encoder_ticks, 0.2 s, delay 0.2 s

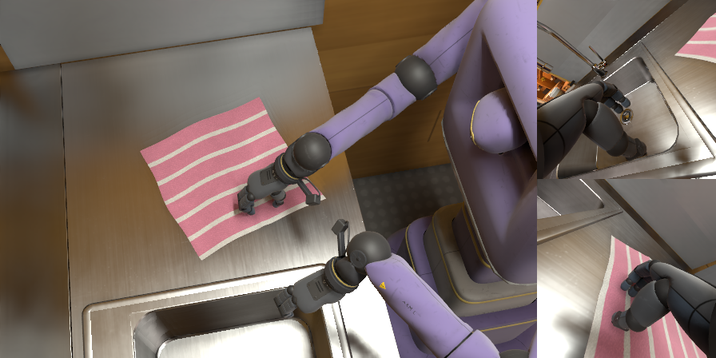R joints 37 -1 -33 70 -4 -69 37, 583 -77 15, 0 0 -100, 100 -6 0, 38, tips 15 14 106, 26 68 106, 7 68 106. L joints 61 32 -74 96 28 -82 77, 545 164 93, 0 0 -100, -97 -25 0, 62, tips 17 -1 105, 26 -79 107, 7 -79 107. Torso joints 471. Camera 662 502 1262, -7 -45 -89, -98 18 -1
2464,2035,1674,2839,2001,1262,2470,38,15,14,106,26,68,106,7,68,106,2744,2409,1201,3141,2366,1120,2927,62,17,-1,105,26,-79,107,7,-79,107,471

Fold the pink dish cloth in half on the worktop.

2446,1984,1654,2838,1922,1226,2554,36,17,13,106,26,65,106,7,66,106,2745,2409,1201,3141,2367,1120,2927,61,17,-1,105,26,-78,107,7,-79,107,471
